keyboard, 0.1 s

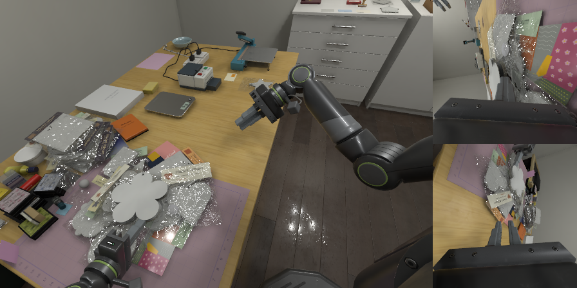R 51 414 473, -80 56 -20, -57 -82 -4, 14. L -246 541 217, 23 38 90, -20 92 -34, 0. Camera 1352, -5 73 69, 100 6 0

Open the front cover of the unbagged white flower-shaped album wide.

L> w1
